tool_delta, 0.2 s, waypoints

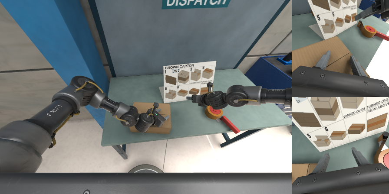R 327 582 456, -13 75 65, 99 9 9, 70. L 113 619 353, 60 57 56, 69 0 -73, 60. Base. Head 0 52. Camera 1588, 0 78 62, 100 0 0

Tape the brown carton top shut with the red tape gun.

R502560499500519496500 L491500505500497500500 B500500500
